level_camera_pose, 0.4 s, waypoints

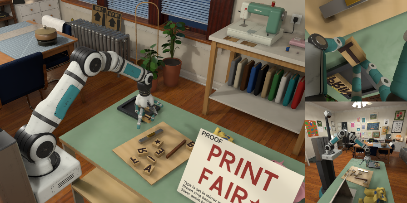R -28 966 1295, 1 100 4, -83 -1 56, 36, tips 0 -47 147, 111 -36 129, 7 14 148, -8 14 148, -111 -36 129. Base. Camera 1044, 1 56 83, 100 -1 0
R493742574501600504417499556036t500500500i500500500m500500500r500500500l500500500 B500500500

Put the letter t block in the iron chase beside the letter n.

R482742603506599509401507485021t500525492m498484493r501484493
